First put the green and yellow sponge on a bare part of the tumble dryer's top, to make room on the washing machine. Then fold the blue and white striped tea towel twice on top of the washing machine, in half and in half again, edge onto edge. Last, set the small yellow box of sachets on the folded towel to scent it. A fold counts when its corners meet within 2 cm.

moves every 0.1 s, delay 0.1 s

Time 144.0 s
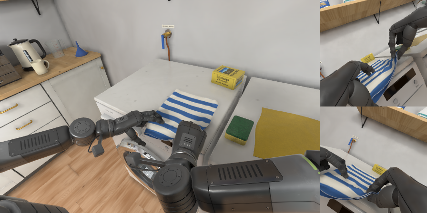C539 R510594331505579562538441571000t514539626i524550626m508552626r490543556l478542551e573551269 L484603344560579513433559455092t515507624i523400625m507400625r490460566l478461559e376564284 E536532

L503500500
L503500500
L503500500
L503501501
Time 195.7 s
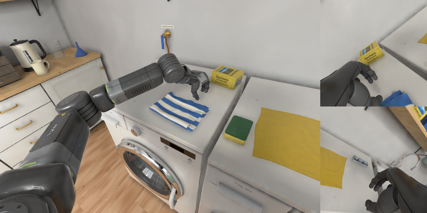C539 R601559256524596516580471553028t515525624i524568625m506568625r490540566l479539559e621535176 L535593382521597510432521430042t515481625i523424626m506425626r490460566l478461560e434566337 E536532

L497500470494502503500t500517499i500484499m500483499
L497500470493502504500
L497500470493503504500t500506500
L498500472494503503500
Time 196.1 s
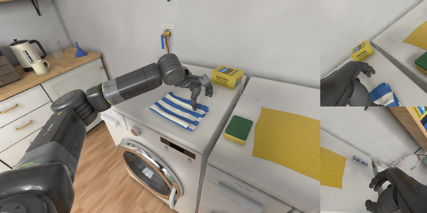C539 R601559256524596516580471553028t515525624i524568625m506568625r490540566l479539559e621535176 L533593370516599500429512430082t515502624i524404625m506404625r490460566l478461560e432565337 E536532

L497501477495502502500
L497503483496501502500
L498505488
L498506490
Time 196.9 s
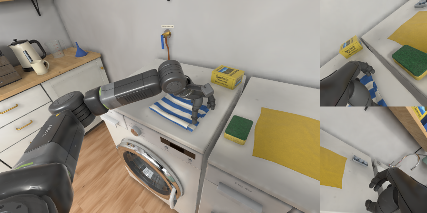C539 R601559256524596516580471553028t515525624i524568625m506568625r490540566l479539559e621535176 L531597357512599492427504432086t515504625i524403625m506403625r490460566l478461560e430566336 E536532

hold
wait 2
L499501499
L499504499499499501500
L498506499
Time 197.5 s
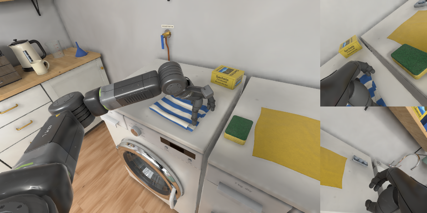C539 R601559256524596516580471553028t515525624i524568625m506568625r490540566l479539559e621535176 L531598356512599492427503432086t515504625i524403625m506403625r490460566l478461560e430566336 E536532

L498505499498499502500
L498504499
L499504499499499501500
L499503499499499501500
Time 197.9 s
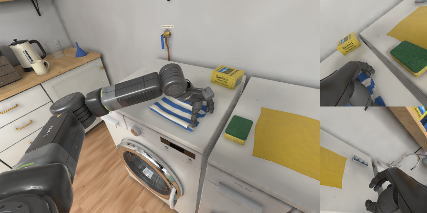C539 R601559256524596516580471553028t515525624i524568625m506568625r490540566l479539559e621535176 L531600356510599490428500431086t515504625i524403625m506403625r490460566l478461560e430567336 E536532

Lt500502500i500497501m500498501
L499500499i500497500m500498501
L498500499500500500500t500503500i500498500m500497501
L498501498t500503500i500498500m500495501
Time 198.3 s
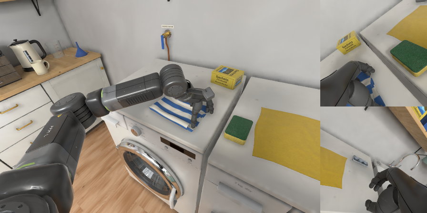C539 R601559256524596516580471553028t515525624i524568625m506568625r490540566l479539559e621535176 L531601356509599490428499430090t515506625i524400626m506401625r490460566l478461560e431567336 E536532

L497501498500500500500t501503499i500497500m500494500
L497501498t501503499i500497499m500494499
L497501498500500500500t500503499i500498499m500494499
L498500498t500503499i500497499m500494500
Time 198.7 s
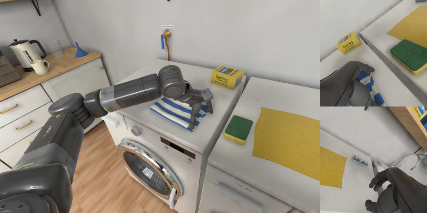C539 R601559256524596516580471553028t515525624i524568625m506568625r490540566l479539559e621535176 L530601356510599490428500430096t515509624i524398626m507395625r490460566l478461560e430567336 E536532

L498500498
L498500498m499498500
Lt500501500m499501500
hold
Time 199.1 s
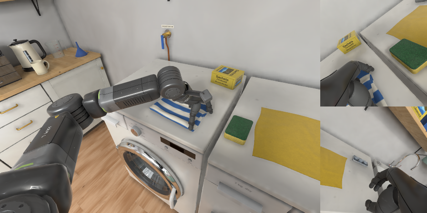C539 R601559256524596516580471553028t515525624i524568625m506568625r490540566l479539559e621535176 L529601355510599490428501430096t515512623i524395625m507389625r490460566l478461560e429567336 E536532

Lm499503501
L500499499m499504501
L500495499e500495501
L500491500t500497501i500503501m500507501
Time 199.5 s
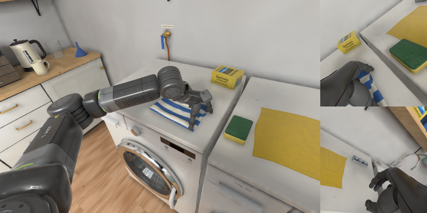C539 R601559256524596516580471553028t515525624i524568625m506568625r490540566l479539559e621535176 L529601355510599490428500430096t515512623i524395624m506391625r490460566l478461560e429567336 E536532

L501490502t500495501i500505501m501507500
L503493502
L504496502t500495501i500504500m500504500
L504498502t500493501i500502500
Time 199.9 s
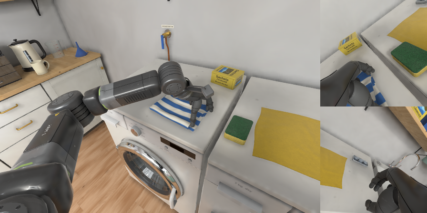C539 R601559256524596516580471553028t515525624i524568625m506568625r490540566l479539559e621535176 L530598356510599490428500430093t515507624i524400626m507398625r490460566l478461560e430565336 E536532

L502500501t500482502i500507501m500508500r500500497l501500498
L500501500t500498500i500501500m500501500r500500499l501500500
L499503499t500505499i500499500m500499500r500500501
L499505499i500497499m500498500l500500501
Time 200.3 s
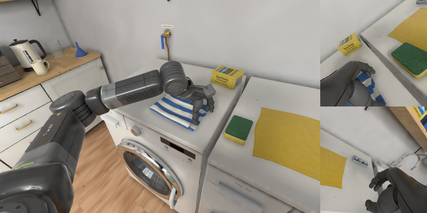C539 R601559256524596516580471553028t515525624i524568625m506568625r490540566l479539559e621535176 L531599356510599490428500430079t515498625i524404626m506403626r490460565l479461559e431565337 E536532

L499507499r500500501
L500506499
L500504500
L499503499500500500500t500503500i500498500m500497500
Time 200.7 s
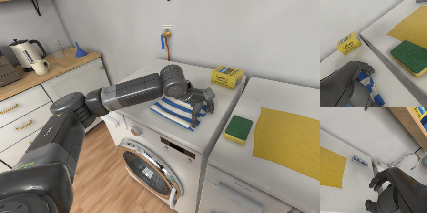C539 R601559256524596516580471553028t515525624i524568625m506568625r490540566l479539559e621535176 L531601356510599491428501430087t515504624i524402625m506402625r490460566l479461559e431567336 E536532

L498502498500500500500
L498502498i500498500m500496500
L497502498t500503499i500497500m500495500
L497502497t500504499m500494500
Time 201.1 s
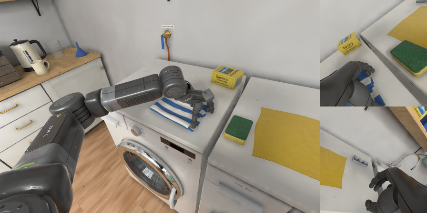C539 R601559256524596516580471553028t515525624i524568625m506568625r490540566l479539559e621535176 L531601356511599491428502430091t515506625i524399625m506400625r490460566l479461559e430567336 E536532

L496502497500500500500t501506498i500497500m500493500
L497502497i500499500
L497502497t501507497i500498499m499494500
L497502497t500507498m499495500
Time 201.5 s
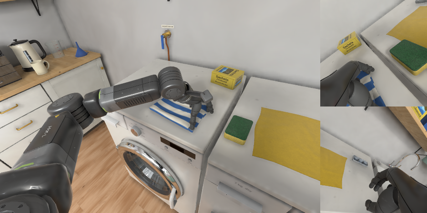C539 R601559256524596516580471553028t515525624i524568625m506568625r490540566l479539559e621535176 L530601356511599491428502430096t515510623i524396625m507394625r490460566l479461559e429567336 E536532

Lt500506498
Lt500503499
L499501499t500500499m499499500
Lt500498500m499500500
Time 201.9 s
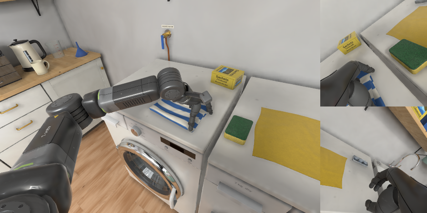C539 R601559256524596516580471553028t515525624i524568625m506568625r490540566l479539559e621535176 L530601355511599492428502430096t515516621i523399626m506390625r490460566l479461559e428567336 E536532

Lt500497501m499501501
Lt501495502m500502501
Lt500494503m500503501
Lt500494502
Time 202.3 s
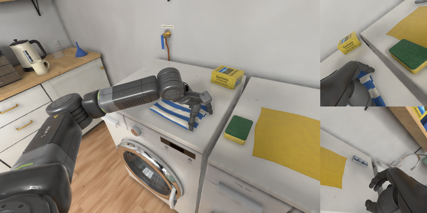C539 R601559256524596516580471553028t515525624i524568625m506568625r490540566l479539559e621535176 L530601355511599492428502430096t516513622i523399626m506390625r490460566l479461559e428567336 E536532

Lm500504500
Lt500495500m499504500
L499502499500500500500t500496500m499504500
hold
Lt499500500m500503501
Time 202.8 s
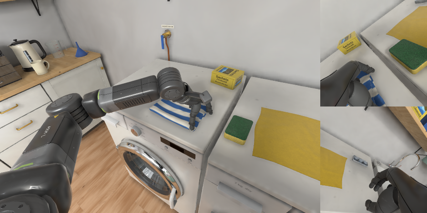C539 R601559256524596516580471553028t515525624i524568625m506568625r490540566l479539559e621535176 L529601355511599492428502430096t516508623i523399626m506393625r490460566l479461559e428567336 E536532

hold
Lm500503501
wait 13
Lm500502501
hold
hold
Lt498500500
hold
hold
L499495499
L499488499m501502501
L500483500t500501500
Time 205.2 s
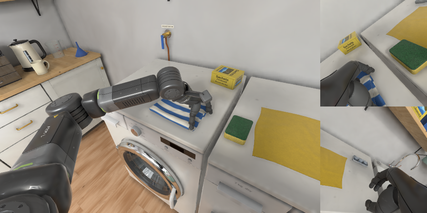C539 R601559256524596516580471553028t515525624i524568625m506568625r490540566l479539559e621535176 L529600355511599492428502430096t514508623i524398626m506395626r490460566l479461559e428567336 E536532

L500482502t501503500m500499500
L501485508501500499500t501503500m499498499
L503487517503499498500t501502500
L505489528505499497500m500499499
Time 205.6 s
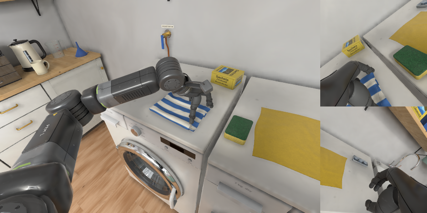C539 R601559256524596516580471553028t515525624i524568625m506568625r490540566l479539559e621535176 L530594357512599492428503430096t515511623i524398626m506395626r490460566l479461559e429565336 E536532

L506490537507499497500
L507490542508498496500e509496503
L508489543508498496500
L507489542508498496500
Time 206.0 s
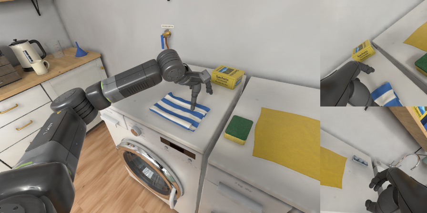C539 R601559256524596516580471553028t515525624i524568625m506568625r490540566l479539559e621535176 L533590374517599502430513429096t515512623i524398626m506394625r490460566l479461559e432564337 E536532

L507491539507499496500
L505492531506499497500
L504493522505499497500
L502496511
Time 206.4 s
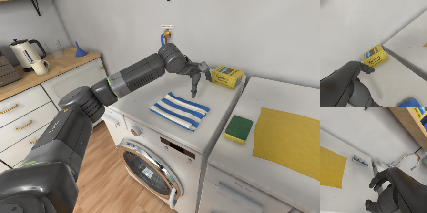C539 R601559256524596516580471553028t515525624i524568625m506568625r490540566l479539559e621535176 L536587389521597511432522430096t515512623i524398626m506394625r490460566l479461559e437563338 E536532

hold
L499499499
hold
Lt500498501i501500500m500503500
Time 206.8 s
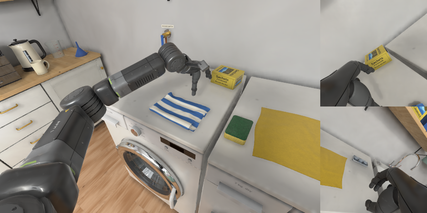C539 R601559256524596516579471553028t515525624i524568625m506568625r490540566l479539559e621535176 L537586391522597512433524430096t515512623i524398626m506394625r490460566l479461559e438564338 E536532

L498500497500504501500t500496501i500501500m500505500
L497500495500508502500t500499500i500498499m500501500
L495501493499513503500t500492502i500501500m500504501r500500499l500500499
L495502491498516503500t500498501i500496499m500502500r499500500l500500501
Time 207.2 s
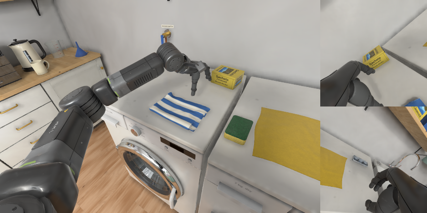C539 R601559256524596516580471553028t515525624i524568625m506568625r490540566l479539559e621535176 L536587390521597511427523436095t515510624i523402627m506397625r490460566l479461559e438564338 E536532

L494502489498518503500t500496501m500502500r500500499l501500500
L494502489499519503500t500493501i500498499m500504500r500500498l500500498
L494502489499519504500t500487502i500504501m500506500r500500497l501500497
L494503489498519504500i500504501r500500497
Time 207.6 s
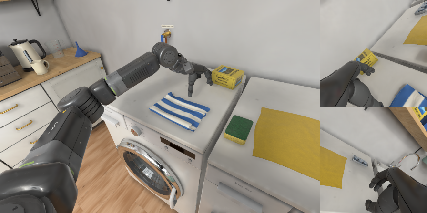C539 R601559256524596516580471553028t515525624i524568625m506568625r490540566l479539559e621535176 L533588385518598503412518457085t515501626i523401626m506401625r490460565l479461558e437564338 E536532

L494503488498520504500t500509498i500498499m500497500r500500502l500500502
L494502489499519503500r500500502l500500502e506498501
L495502488499519503500r500500502e508497502
L495502489499519504500r500500501l500500501
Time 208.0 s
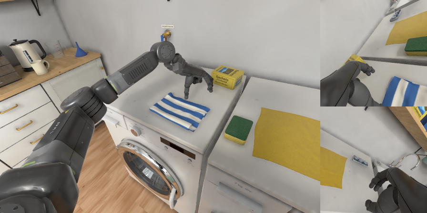C539 R601559256524596516579471553028t515525624i524568625m506568625r490540566l479539559e621535176 L531590381513599497402512482090t515505625i523400626m506400625r490460565l479461559e439565338 E536532

L494504488498520504500m500499500
L494502489498519504500
L495502488498519504500
L495502488499519504500
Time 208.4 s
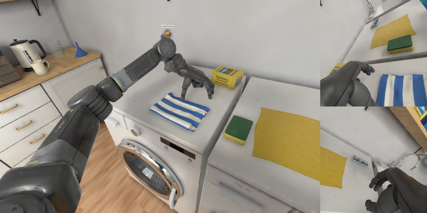C539 R601559256524596516580471553028t515525624i524568625m506568625r490540566l479539559e621535176 L528592376505600492401506510093t515507624i523400625m506399625r490460566l479461560e443564339 E536532

L495502488499519504500
L494502489499519504500
L495503490498518504500
L495503491498516503500
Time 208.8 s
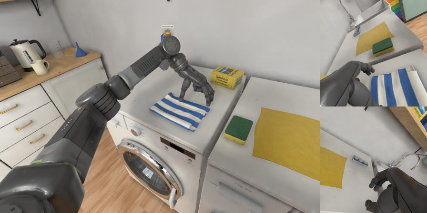C539 R601559256524596516580471553028t515525624i524568625m506568625r490540566l479539559e621535176 L526593371497599490407501537093t515507624i523400625m506399625r490460566l479461560e449563340 E536532

L496503492499513502500
L496504494500509502500
L496507495
L496509496
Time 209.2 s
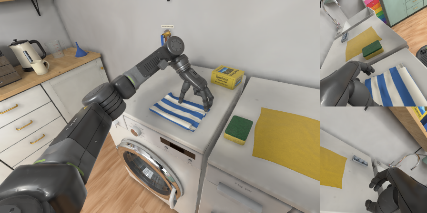C539 R601559256524596516580471553028t515525624i524568625m506568625r490540566l479539559e621535176 L524595369492599489415499552093t515507624i523400625m506399625r490460566l479461560e454563340 E536532

L496506497
hold
hold
hold
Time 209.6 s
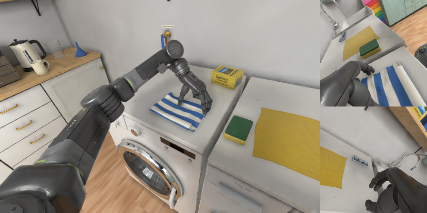C539 R601559256524596516580471553028t515525624i524568625m506568625r490540566l479539559e621535176 L523597368492599489415499552093t515507624i523400625m506399625r490460566l479461560e452565340 E536532

L498501497500503500500
L495503494500505500500
L495506494e495501500
L497507496
L499507498
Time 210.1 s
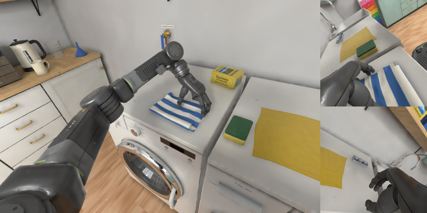C539 R601559256524596516580471553028t515525624i524568625m506568625r490540566l479539559e621535176 L522599366491599489417499556093t515507624i523400625m506399625r490460566l479461560e451565339 E536532

L499507499
hold
Lt500501500i500498500m500498500
L498501500t500502500
